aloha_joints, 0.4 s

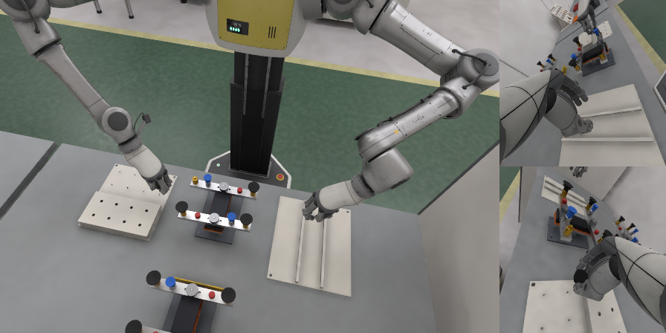R joints 74 65 -122 109 -11 -7 87, 522 -197 80, 0 0 -100, 51 86 0, 24, tips 15 30 134, 25 70 135, 6 71 135, -11 44 64. L joints 36 74 -54 117 87 -44 -27, 540 295 134, 0 0 -100, -37 93 0, 40, tips 14 -23 134, 26 -79 135, 7 -79 135, -11 -43 71. Torso joints 883. Base. Camera 968 137 860, -59 -8 -80, -20 98 5
[0.621, 1.285, -0.935, 2.038, 1.525, -0.760, -0.465, 0.38, 0.014, -0.023, 0.134, 0.026, -0.079, 0.135, 0.007, -0.079, 0.135, -0.011, -0.043, 0.071, 1.286, 1.126, -2.129, 1.907, -0.201, -0.119, 1.525, 0.23, 0.015, 0.030, 0.134, 0.025, 0.070, 0.135, 0.006, 0.071, 0.135, -0.011, 0.044, 0.064, 0.883, 0.000, 0.000, 0.000]

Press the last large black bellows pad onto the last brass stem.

[0.621, 1.286, -0.934, 2.039, 1.525, -0.759, -0.464, 0.38, 0.014, -0.023, 0.134, 0.026, -0.079, 0.135, 0.007, -0.079, 0.135, -0.011, -0.043, 0.071, 1.412, 1.070, -2.223, 2.106, -0.118, -0.486, 1.765, 0.09, 0.018, 0.057, 0.124, 0.023, 0.056, 0.131, 0.006, 0.057, 0.130, -0.011, 0.045, 0.061, 0.883, 0.000, 0.000, 0.000]
